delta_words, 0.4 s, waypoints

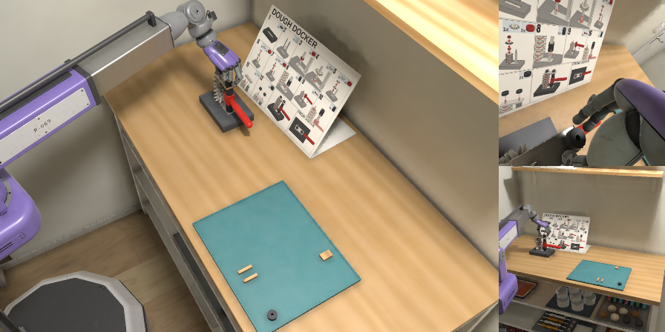R -62 1008 1160, -1 100 -1, 87 1 -49, 33, tips 15 23 122, 24 71 123, 6 72 123, -8 31 78, -18 32 70. Base. Camera 1172, 0 78 63, 100 0 0

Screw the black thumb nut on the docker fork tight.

R down 1 ccw 49 open 1t500500500i500501500m500500500r500500499l500500500 B500500500
